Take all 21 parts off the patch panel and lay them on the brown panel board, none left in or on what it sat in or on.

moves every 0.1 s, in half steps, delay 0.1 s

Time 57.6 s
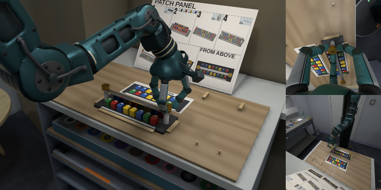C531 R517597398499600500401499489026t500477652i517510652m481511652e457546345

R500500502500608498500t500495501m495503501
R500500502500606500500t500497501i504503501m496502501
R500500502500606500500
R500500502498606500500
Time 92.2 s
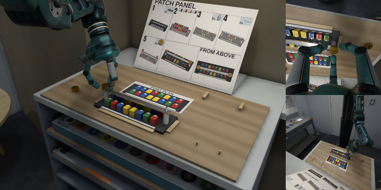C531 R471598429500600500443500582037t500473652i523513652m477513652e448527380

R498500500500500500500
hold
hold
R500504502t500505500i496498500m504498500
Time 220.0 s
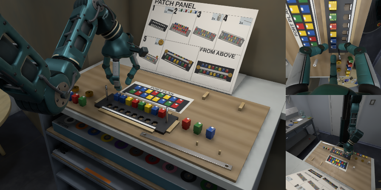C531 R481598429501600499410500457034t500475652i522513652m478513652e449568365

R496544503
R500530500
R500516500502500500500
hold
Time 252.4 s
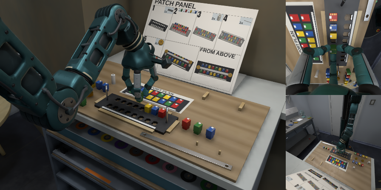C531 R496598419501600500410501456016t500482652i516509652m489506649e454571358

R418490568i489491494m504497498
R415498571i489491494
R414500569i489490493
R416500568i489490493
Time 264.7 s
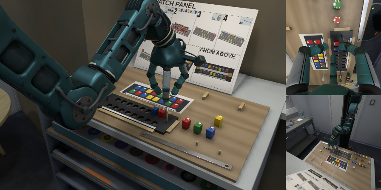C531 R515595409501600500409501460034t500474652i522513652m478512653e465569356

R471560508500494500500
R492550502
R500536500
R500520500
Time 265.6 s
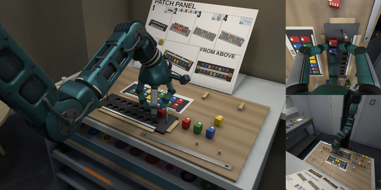C531 R509608410501600500410501456034t500474652i522513652m478512653e458573352

Rt500509500i492495500
Rt500504501i497498501m505497500
Rt500504500i496498500m505497500
Rt500505498i493496497m507496497
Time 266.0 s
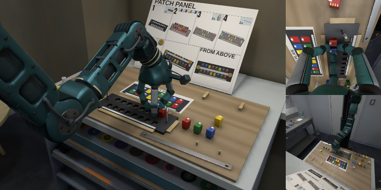C531 R509608410501600500410501456024t500480653i517510653m483510653e458573352

Rt500516492i480488488m519489488
Rt500519490i477487485m521488485
R498498500t500517491i479488487m515491490
R504496497t500516492i481489488m513492492
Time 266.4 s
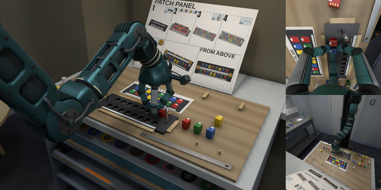C531 R509608410501600500410500456015t500482652i515509651m490506649e458573352

R514496491
R518496488i480488488m514492491
R518498488t500518490i478487485m517490488
R509498494t500520489i475485483m518489488
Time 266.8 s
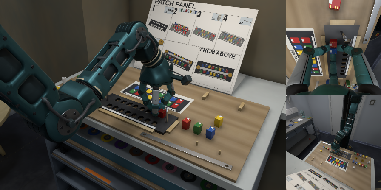C531 R510608410500600500410500456015t500482652i515509652m490506649e458573351

R496498503t500523487i473483480m521488485
R493494506t500524486i472483478m522487484
R495488503t500523486i472483479m521488485
R496488501t500518490i478486485m514491491
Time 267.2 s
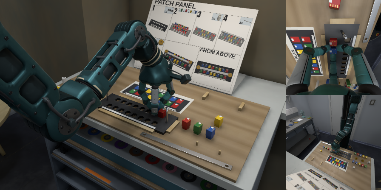C531 R509607410500600500410500456014t500483651i515509651m490506649e458573352

R498494500t500516491i480487487m512493492
R500498500t500517491i479487486m513492492
R500500500i479486486
R500500500t500518490i478486485m515491491
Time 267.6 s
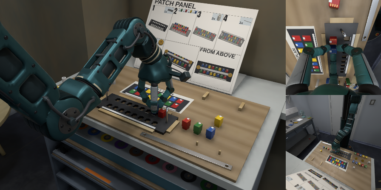C531 R509606410501600500410501456014t500482651i515509651m490506649e458573352

R500492500t500515492i482488488m511493493
R500476500t500513494i485489491m508495496
R510456498500502500500t500511495i487490492m506496497
R525438495500506500500t500510495i488491492m505496497
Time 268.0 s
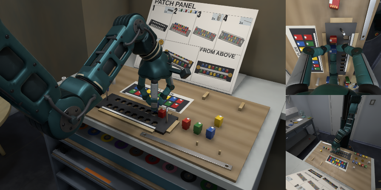C531 R509602410501600500410501456015t500482651i515509651m490506649e459572353

R553444491500510502500i489491493m505497497
R585468484500510502500t500509496i490491494m504497498
R607490482498510500500i490491494m503497498
R612500481500512500500i490491494m504497498
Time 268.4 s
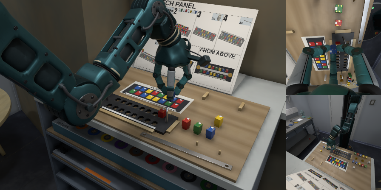C531 R523593408500600500407500463016t500482652i515509651m489506650e467567357

R603514483500512500500t500511495i488490493m506496497
R589536484500510498500t500512494i487489492m507495496
R563554489502508498500i487489492m508495496
R531560493502506498500i487489492m507495496
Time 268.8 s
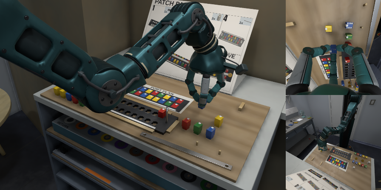C531 R544598404499600499405499470015t500482651i515509651m489506650e479560358

R510554498i487489492m507495496
R500538500i487489492m507495496
R498522500t500510496i489490494m504497498
Rt500508496i492491495m501498499
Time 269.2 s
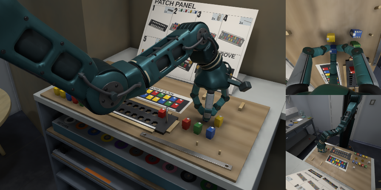C531 R546608403500600500404500472015t500482651i515509651m489506650e480560357

Ri492491495m501498499
Rt500509496i491491494m503498499
Ri491491494m503497498
Rt500505498i495495497m502499499
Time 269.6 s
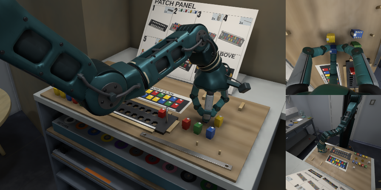C531 R546608403500600500404500472016t500482651i515509651m489507650e479561357

R500502500t500499500i500500501m500500499
Ri501500500m499501500
Rt500498500i501501500m498501500
Rt500498500i502501500m498501501
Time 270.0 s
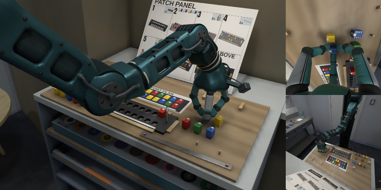C531 R546609403500600500404500472019t500480652i517510652m488507649e479561357

Rt500497500i502501500m497502501
Rt500497500i503502500
Rm495503501
Rt500498500i503501500m494503501
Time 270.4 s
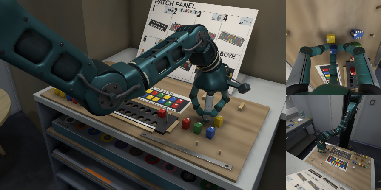C531 R546609403500600500404500472025t500477652i519511652m485509650e479561357

Rm495503502
R500492500m496502501
R500478500t500499501i501501501
R498456500
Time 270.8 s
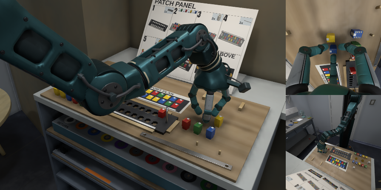C531 R546608403500600500404500472032t500475652i521512652m479512652e479561357

R494432501
R478418503500498500500
R454418505500496500500
R428438509
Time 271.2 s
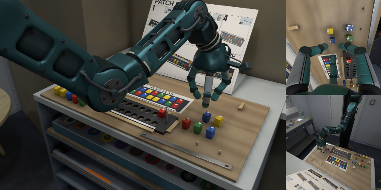C531 R543593404501600501404501471034t500474653i522513653m479512652e480559358

R408466509498496502500
R398498511498496502500
R398522511498496500500
R418548509498496502500
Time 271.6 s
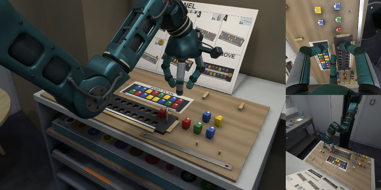C531 R524587406501600501405501468034t500474653i522513653m479512652e472564359

R450570504498496502500
R478576503
R494568499500498500500
R498550500
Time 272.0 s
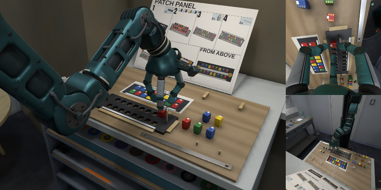C531 R514601407500600499406500466034t500475653i522513653m479512652e462571354

R500534500
R500518500
hold
hold
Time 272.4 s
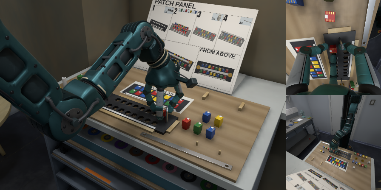C531 R514608407500600500406500466034t500475653i522513653m479512652e460572352

hold
Rt500506500i495497500m503498501
R500500500
Rt500506500i495497500m504498501
Rt500501500i495497500m505497500
Rt500505498i495497498m505497498
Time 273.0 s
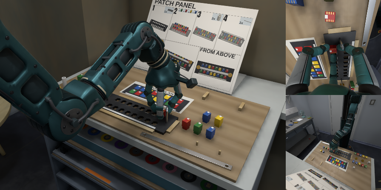C531 R514608407500600500406500466025t500479653i518510653m481511653e460572352

Rt500512494i487492492m513492492
Rt500515492i483490489m516491489
Rm512493492
R505498497t500517492i481489488m513492492
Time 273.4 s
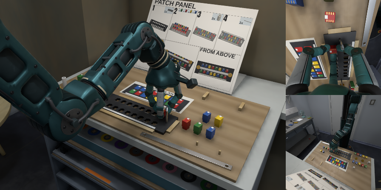C531 R514608407500600500406500466016t500481652i515509652m489506649e460572352

R514498491t500518491i479488486m515491490
R518498488t500520489i477486484m518490488
R518498488t500522488i474485481m521488485
R509498494t500525485i471483477m523487483
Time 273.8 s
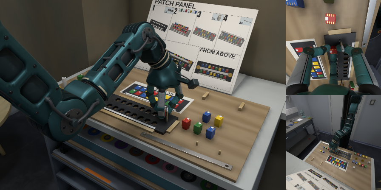C531 R515608407500600500406500465015t500482652i515508651m490506648e460572351

R496498503t500527484i469482475m524486482
R493494506
R496488503i469481475
R498486500t500522488i475484482m518490488
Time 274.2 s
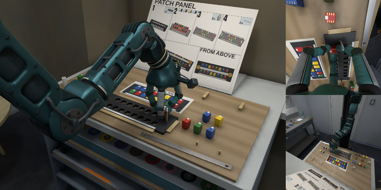C531 R514608407500600500406500466014t500482651i514508651m490506648e460572352

Rt500519490i478486485m514492491
R498498500i478486485
Ri478486485
R500500500i478486485
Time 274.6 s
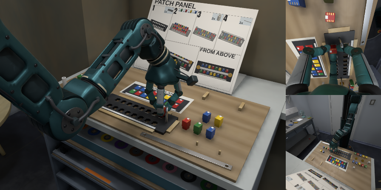C531 R514606407501600500406500466014t500482652i515508651m490506648e460572352

R500492500t500516492i482488488m511493494
R500480500t500514493i485489490m508495496
R502460502t500512495i486490492m506496497
R506438501500502500500t500511495i488490493m505496497
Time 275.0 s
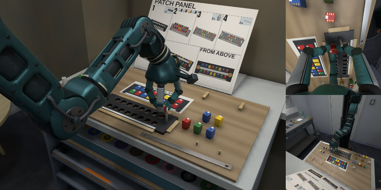C531 R514604407500600500406500466015t500482652i515509651m490506649e461572353

R529438500500504502500i489491493m505497497
R562454503500506502500t500510495i490491493m504497498
R587480504i490491494m504498498
R595504507500504500500t500510496i490491495
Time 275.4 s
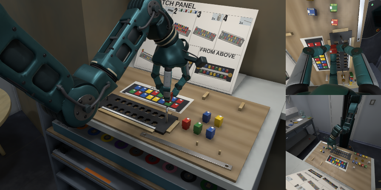C531 R521592407500600500405500468016t500482652i515509651m489506649e467567357

R583530505500506498500i490491494
R556554503t500511495i488490493m506496497
R529564500502504498500t500512494i487489491m507496496
R511558502t500513494i486489491m507495496
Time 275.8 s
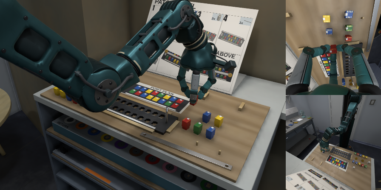C531 R538598408499600499404499471016t500481652i515509652m489506649e476561360

R502546502i487489492
R500532500500500500500t500511495i490490494m505497498
R500520500t500509496i492492495m502499499
Ri492492495
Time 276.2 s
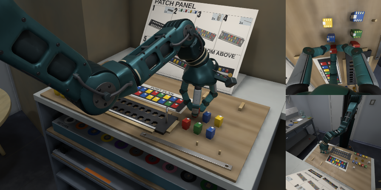C531 R539608408500600500404500472016t500482652i515509651m489506649e476562358

Ri491491494m503498498
Rt500511495i489490493m505497497
R498504500500500500500t501512494i488489492m507496496
Rt500506498i494494497m503498499
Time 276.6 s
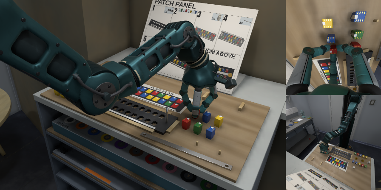C531 R539608408500600500404500472016t500482652i515509651m489506649e476562358

Rt500499500i500500501m500500501
Ri501501500m499501500
Rt500498500i501501500m498501500
Rt500498500i502501500m497501500
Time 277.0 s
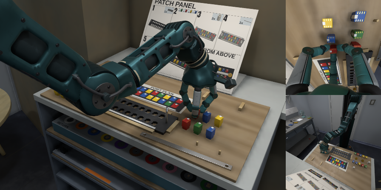C531 R539608408500600500404500472018t500480652i516509652m488507650e476562358

Rt500498500i502501500m497502500
Rt500495500i505503500m493504501
Rm492504502
Ri504502500m493504502
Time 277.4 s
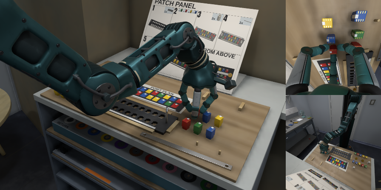C531 R539609408500600500404500472025t500477652i519511652m485509650e476562358

hold
R500490500t500499500m497501501
R500474500
R500450500
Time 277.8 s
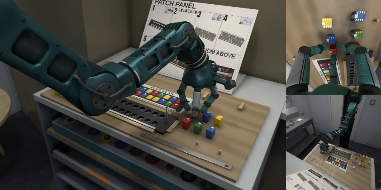C531 R539608408500600500404500472035t500474652i523513652m478513652e476562358

R500424498
R497404495
R494396489
R483402475
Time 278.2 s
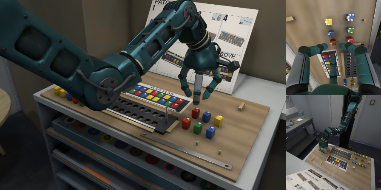C531 R539593408500600500404500472036t500473652i523513652m477513652e478560360

R473414457
R467438448
R464464446
R470486453
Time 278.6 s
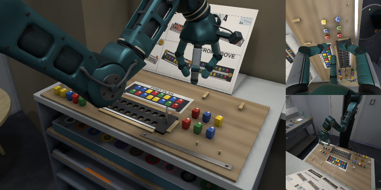C531 R534575400501600501404501472036t500473652i523513652m477513652e479559360

R479496468
R488500482
hold
hold
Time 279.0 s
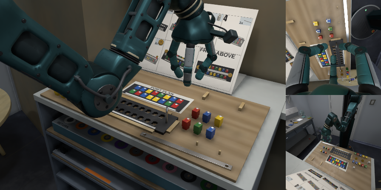C531 R529573393500600500404500472036t500473652i523513652m477513652e477562357

hold
hold
hold
hold
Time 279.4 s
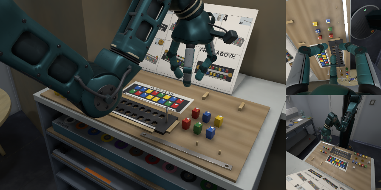C531 R529573393500600500404500472036t500473652i523513652m477513652e477562357

hold
hold
hold
hold
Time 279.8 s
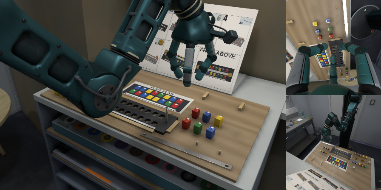C531 R529573393500600500404500472036t500473652i523513652m477513652e477562357

hold
hold
hold
hold
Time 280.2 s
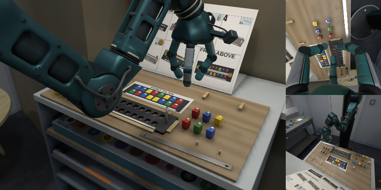C531 R529573393500600500404500472036t500473652i523513652m477513652e477562357

done
